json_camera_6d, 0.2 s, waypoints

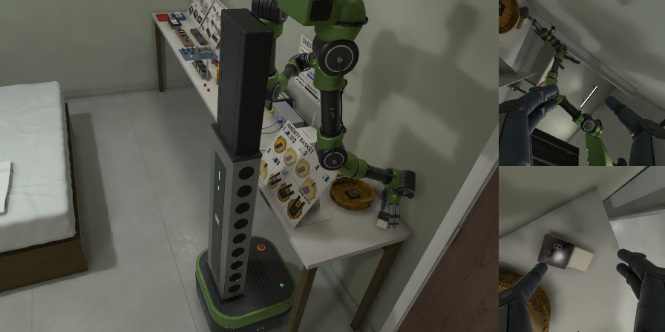R 593 214 1667, -2 85 52, 2 52 -85, 103, tips 0 -61 146, 12 59 146, -12 59 147. L 378 -445 1791, 42 60 -69, 52 -78 -36, 69, tips 0 43 145, 12 -43 147, -12 -43 147. Base. Camera 1208, 8 -78 -62
{"right": {"position": [0.593, 0.214, 1.667], "rotation": [1.000, 0.006, 0.031, 0.023, 0.521, -0.853], "gripper": 0.103, "thumb": [0.000, -0.061, 0.146], "index": [0.012, 0.059, 0.146], "middle": [-0.012, 0.059, 0.147]}, "left": {"position": [0.378, -0.445, 1.791], "rotation": [0.745, 0.207, 0.634, 0.519, -0.776, -0.357], "gripper": 0.069, "thumb": [0.000, 0.043, 0.145], "index": [0.012, -0.043, 0.147], "middle": [-0.012, -0.043, 0.147]}, "base": [0.000, 0.000, 0.000]}

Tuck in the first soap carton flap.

{"right": {"position": [0.591, 0.211, 1.680], "rotation": [0.928, 0.271, -0.255, -0.365, 0.533, -0.763], "gripper": 0.104, "thumb": [0.000, -0.061, 0.146], "index": [0.012, 0.060, 0.146], "middle": [-0.012, 0.060, 0.147]}, "left": {"position": [0.378, -0.445, 1.791], "rotation": [0.746, 0.207, 0.634, 0.519, -0.777, -0.357], "gripper": 0.069, "thumb": [0.000, 0.043, 0.145], "index": [0.012, -0.043, 0.147], "middle": [-0.012, -0.043, 0.147]}, "base": [0.000, 0.000, 0.000]}
